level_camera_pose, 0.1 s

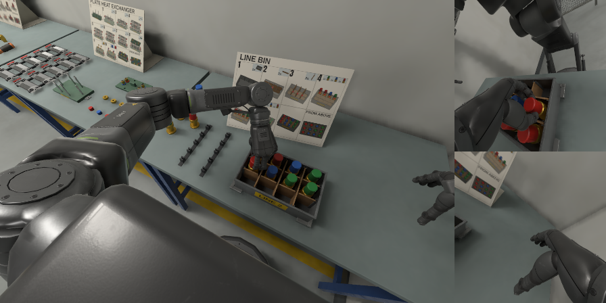R 495 451 157, 0 100 0, 46 0 89, 96, tips 15 -12 123, 21 106 124, 4 106 125, -13 107 122, -28 104 102. L 97 539 323, 0 100 -5, -21 5 98, 23, tips 15 -29 124, 24 -68 125, 6 -66 124, -11 -43 56, -22 -41 51. Base. Head 28 56. Camera 1476, 0 83 56, 100 0 0
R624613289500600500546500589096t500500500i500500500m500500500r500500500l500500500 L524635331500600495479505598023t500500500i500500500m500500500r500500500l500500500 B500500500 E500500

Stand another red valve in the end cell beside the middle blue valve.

L524636331500600495479505598008t502480493i497515495m501507497
